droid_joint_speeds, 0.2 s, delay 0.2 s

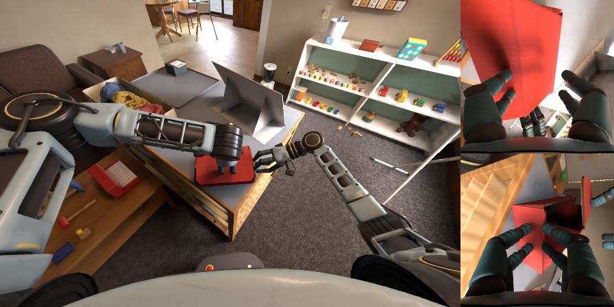R joints 18 35 -20 91 91 -81 -76, 461 -131 888, -1 82 -57, -2 57 82, 13, tips 19 -15 131, 19 15 131, -19 15 131, -19 -14 131. L joints 96 17 -103 113 62 -82 -78, 448 -5 974, 48 1 -88, 88 2 48, 74, tips 18 45 131, 19 -46 131, -19 -45 131, -19 45 131. Torso joints 721. Base. Head -3 53. Camera 126 -5 1417, 61 -3 -80, -5 -100 0

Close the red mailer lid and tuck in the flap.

[0.00, 0.00, 0.00, 0.00, 0.00, 0.00, 0.00, 0.91, 0.000, 0.000, 0.000, 0.000, 0.000, 0.000, 0.000, 0.000, 0.000, 0.000, 0.000, 0.000, -0.04, -0.01, -0.02, -0.08, -0.02, 0.05, -0.05, 0.35, 0.000, 0.000, 0.000, 0.000, 0.000, 0.000, 0.000, 0.000, 0.000, 0.000, 0.000, 0.000, 0.000, 0.000, 0.000, 0.00, 0.00, 0.00]
